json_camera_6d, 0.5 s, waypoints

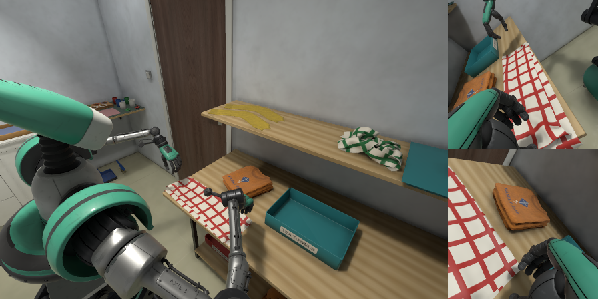R 56 270 838, 1 86 51, 38 -47 79, 36, tips 15 21 125, 21 72 125, 4 72 125, -13 73 122, -28 75 109. L -296 112 1120, 1 86 50, -79 -30 53, 37, tips 15 -21 124, 21 -72 125, 4 -73 125, -13 -73 122, -28 -75 109. Base. Camera 786, -1 -86 -51
{"right": {"position": [0.056, 0.270, 0.838], "rotation": [-0.924, -0.183, 0.335, 0.381, -0.475, 0.793], "gripper": 0.036, "thumb": [0.015, 0.021, 0.125], "index": [0.021, 0.072, 0.125], "middle": [0.004, 0.072, 0.125], "ring": [-0.013, 0.073, 0.122], "little": [-0.028, 0.075, 0.109]}, "left": {"position": [-0.296, 0.112, 1.120], "rotation": [-0.609, 0.405, -0.682, -0.793, -0.296, 0.532], "gripper": 0.037, "thumb": [0.015, -0.021, 0.124], "index": [0.021, -0.072, 0.125], "middle": [0.004, -0.073, 0.125], "ring": [-0.013, -0.073, 0.122], "little": [-0.028, -0.075, 0.109]}, "base": [0.000, 0.000, 0.000]}

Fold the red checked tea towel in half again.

{"right": {"position": [0.056, 0.270, 0.838], "rotation": [-0.924, -0.183, 0.335, 0.381, -0.475, 0.793], "gripper": 0.036, "thumb": [0.014, 0.021, 0.124], "index": [0.021, 0.072, 0.125], "middle": [0.004, 0.072, 0.125], "ring": [-0.013, 0.073, 0.122], "little": [-0.028, 0.074, 0.109]}, "left": {"position": [-0.296, 0.112, 1.120], "rotation": [-0.609, 0.404, -0.682, -0.793, -0.295, 0.533], "gripper": 0.037, "thumb": [0.015, -0.020, 0.124], "index": [0.021, -0.073, 0.125], "middle": [0.004, -0.072, 0.125], "ring": [-0.013, -0.073, 0.122], "little": [-0.027, -0.075, 0.109]}, "base": [0.082, -0.003, -0.001]}
